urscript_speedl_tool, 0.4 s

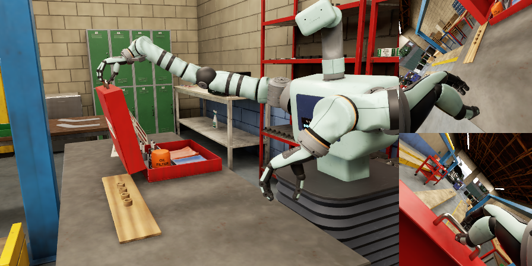R -372 62 1257, -36 92 -15, -85 -39 -34, 14, tips 13 27 105, 18 54 106, 3 54 106. L 170 282 627, 0 100 0, 98 0 -21, 38, tips 13 -14 105, 18 -65 105, 3 -65 105. Base. Camera 448, -1 22 97, 100 3 0

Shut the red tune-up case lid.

speedl(in_tool([0.000, 0.000, 0.000, 0.00, 0.00, 0.00]), a=5) # right
rq_move(235) # right
set_thumb([0.000, 0.014, 0.000]) # right
set_index([0.000, 0.000, 0.000]) # right
set_middle([0.000, 0.000, 0.000]) # right
speedl(in_tool([0.000, 0.000, 0.000, 0.00, 0.00, 0.00]), a=5) # left
rq_move(133) # left
set_thumb([0.000, 0.000, 0.000]) # left
set_index([0.000, 0.000, 0.000]) # left
set_middle([0.000, 0.000, 0.000]) # left
set_base([0.000, 0.000, 0.000])
